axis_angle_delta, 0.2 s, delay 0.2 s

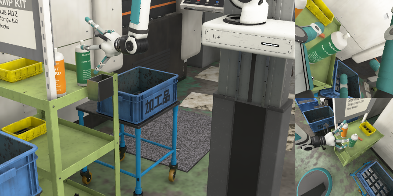R 131 -616 1087, -17 -97 -18, -98 17 0, 117, tips 0 -67 147, 111 -36 131, 39 54 147, -39 54 147, -111 -36 131. Camera 1400 523 1523, -76 -53 -37, -57 82 0

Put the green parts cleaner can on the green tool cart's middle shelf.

position: -0.5 -2.6 -0.3; thumb: 0.0 0.0 0.0; index: 0.1 -0.1 -0.1; middle: 0.0 0.0 0.0; ring: 0.0 0.0 0.0; little: -0.2 -0.1 -0.2
